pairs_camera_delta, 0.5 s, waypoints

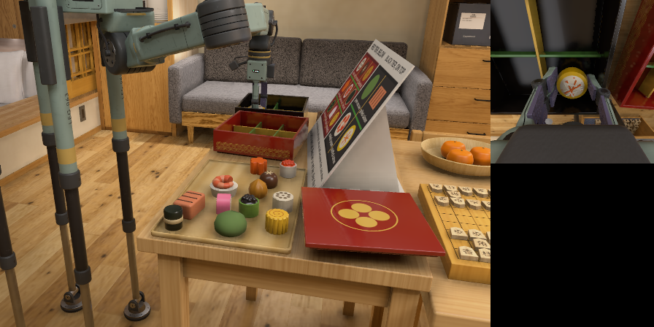R 34 -157 1296, -3 93 37, -21 35 -91, 50. Base. Camera 1133, 2 -93 -37

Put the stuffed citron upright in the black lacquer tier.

position x=-3 y=+5 z=+7 rotation rx=+0.1 ry=+0.1 rz=-0.2 grip=-3
